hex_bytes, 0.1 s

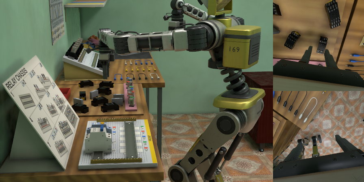R 221 311 2020, 0 100 0, 57 0 82, 110. L -159 443 1803, 0 100 0, 9 0 100, 42. Base. Camera 515, 0 28 96, 100 1 0

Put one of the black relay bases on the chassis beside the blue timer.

80080080080080080000080982B8248008008009F6800800800
